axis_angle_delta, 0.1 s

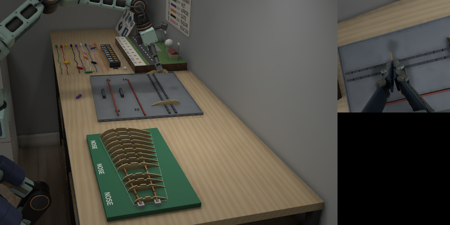R 718 233 960, 34 -1 -94, -5 -100 -1, 2. Base. Camera 250 -1438 1537, 27 87 -42, 96 -28 3

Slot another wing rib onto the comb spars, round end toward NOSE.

position: 0.0 0.0 0.0; rotation: 1.00 -0.05 0.07 0.1; gripper: 0.0
base: -0.1 -2.1 0.0
